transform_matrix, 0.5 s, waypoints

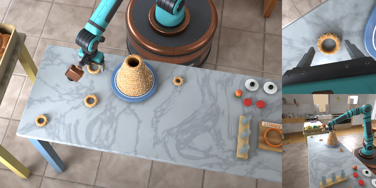R 695 -213 26, 0 0 -100, 7 100 0, 88. Camera 1485 315 1620, -41 -15 -90, -33 95 -1
matrix: -0.997 0.071 0.001 0.695 0.071 0.997 0.003 -0.213 -0.001 0.003 -1.000 0.026; gripper: 0.088

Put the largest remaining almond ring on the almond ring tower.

matrix: -0.998 0.070 0.000 0.695 0.070 0.998 -0.003 -0.213 0.000 -0.003 -1.000 0.016
